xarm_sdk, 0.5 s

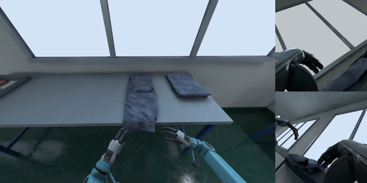R 424 -169 -21, 37 80 -47, 25 40 88, 51, tips 15 14 125, 21 80 126, 4 80 125. L 386 71 28, 77 -39 -50, -47 17 -87, 73, tips 15 -3 124, 21 -91 125, 4 -91 125. Base. Head 0 40. Camera 161 0 551, 77 0 -64, 0 -100 0
right.set_servo_cartesian([423.8, -169.2, -21.2, 117.8, -2.9, 153.6])
right.set_gripper_position(454)
right.move_thumb(15.4, 13.7, 124.7)
right.move_index(20.8, 79.8, 125.5)
right.move_middle(4.0, 80.2, 125.3)
left.set_servo_cartesian([385.9, 71.5, 27.6, -119.9, -3.1, -115.1])
left.set_gripper_position(644)
left.move_thumb(14.7, -2.8, 124.5)
left.move_index(21.3, -90.5, 125.3)
left.move_middle(3.8, -90.7, 125.3)
base.move(0.0, 0.0, 0.0)
head.move(0.0, 40.0)

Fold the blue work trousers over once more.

right.set_servo_cartesian([435.5, -144.6, -25.4, 117.8, -2.9, 139.9])
right.set_gripper_position(576)
right.move_thumb(15.4, 7.0, 124.7)
right.move_index(20.8, 85.3, 125.6)
right.move_middle(3.9, 85.6, 125.2)
left.set_servo_cartesian([386.1, 71.5, 27.5, -119.9, -3.1, -115.1])
left.set_gripper_position(649)
left.move_thumb(14.7, -2.5, 124.4)
left.move_index(21.3, -90.8, 125.3)
left.move_middle(3.9, -90.9, 125.3)
base.move(0.0, 0.1, 0.0)
